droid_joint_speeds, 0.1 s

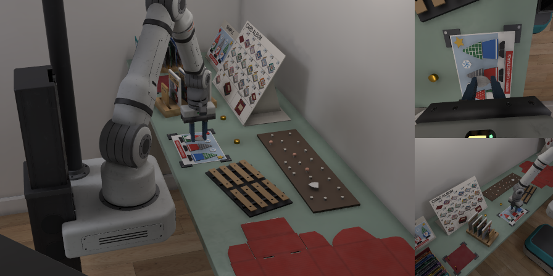R joints -52 36 116 -1 28 142, 357 373 43, 1 1 -100, -100 -2 -1, 30. Torso joints 481. Base. Camera -109 -1360 1035, 24 84 -48, 96 -28 0

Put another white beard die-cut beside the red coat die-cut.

[-0.05, 0.06, 0.05, 0.08, -0.08, 0.02, 0.74, 0.001, 0.000, 0.000, 0.00]
